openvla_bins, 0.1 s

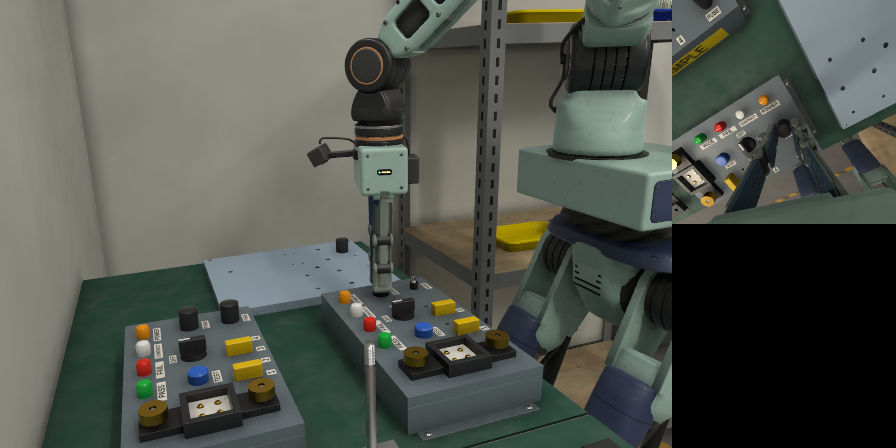R 62 68 784, 3 96 28, -6 -27 96, 23. Base. Camera 348, -3 -96 -28

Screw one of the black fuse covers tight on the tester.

128 128 128 128 129 128 0 128 128 128
